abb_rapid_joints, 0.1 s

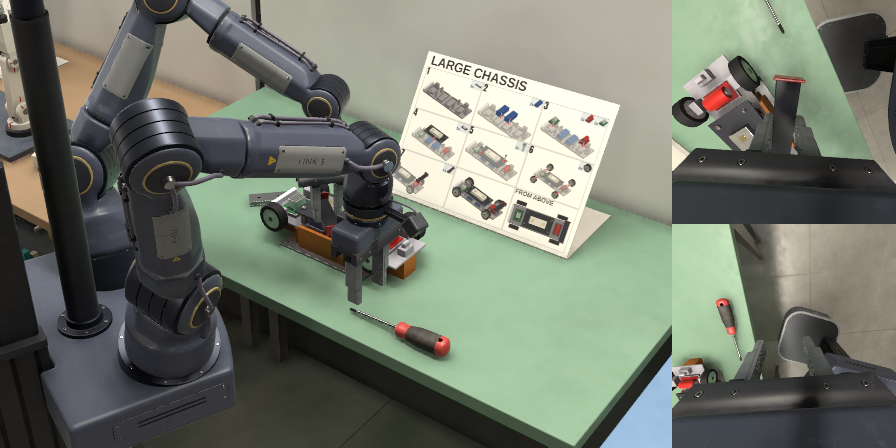R joints -27 -9 -34 115 -26 72 71, 311 -331 217, 0 0 -100, -93 -36 0, 48. L joints -33 39 2 94 -21 60 -58, 423 -16 137, -1 0 -100, -96 27 1, 27. Torso joints 529. Base. Camera -327 -1349 1101, 42 73 -54, 86 -50 -1
T_ROB_R: MoveAbsJ [-27.1,-9.0,-33.7,114.8,-26.2,72.4,70.6], vmax, fine, tool0;
T_ROB_R: g_MoveTo 48.4;
T_ROB_L: MoveAbsJ [-33.0,39.2,2.2,94.3,-20.5,60.3,-58.3], vmax, fine, tool0;
T_ROB_L: g_MoveTo 27.0;
Set_torso [529.5];
Set_base [0.0,0.0,0.0];

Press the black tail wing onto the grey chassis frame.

T_ROB_R: MoveAbsJ [-27.1,-9.1,-33.7,114.8,-26.2,72.5,70.6], vmax, fine, tool0;
T_ROB_L: MoveAbsJ [-29.5,47.3,6.9,81.0,-23.8,65.7,-79.4], vmax, fine, tool0;
T_ROB_L: g_MoveTo 0.0;
Set_base [-0.2,0.0,0.0];
